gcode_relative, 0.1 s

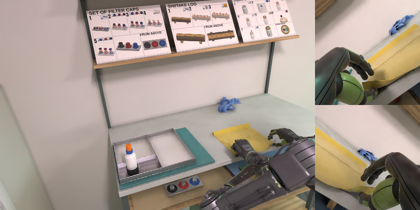R 448 -106 27, 64 5 -77, 77 7 64, 21, tips 15 30 124, 24 65 126, 6 66 125, -10 41 66, -21 39 59. L 446 107 27, 63 -10 -77, -76 12 -64, 21, tips 15 -29 124, 24 -66 125, 6 -65 125, -10 -40 66, -21 -39 60. Base. Camera -258 694 699, 88 -23 -41, -28 -95 -9

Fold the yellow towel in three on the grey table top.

T1 G91 G1 X-1.1 Y-0.3 Z-1.5 A-0.3 B1.2 C0.0 S13.5
T1 M100 (thumb) 0.0 1.4 0.0
T1 M100 (index) 0.0 -2.3 0.0
T1 M100 (middle) 0.0 -1.3 -0.1
T2 G91 G1 X-1.4 Y0.4 Z-1.5 A0.2 B1.2 C0.0 S15.0
T2 M100 (thumb) 0.1 -1.8 0.2
T2 M100 (index) -0.1 1.6 0.0
T2 M100 (middle) -0.3 2.6 -0.2
